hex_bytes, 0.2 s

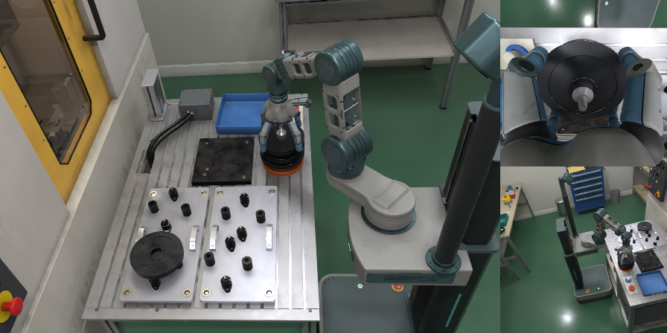R 9 1079 1234, 0 100 0, -74 0 -67, 153, tips 0 -88 157, 87 0 159, 0 85 158, -86 0 158. Base. Camera 1203, -6 70 71, 100 9 0

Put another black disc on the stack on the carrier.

7F380081180080080022680080080080D8008008008008008008007F3800800800
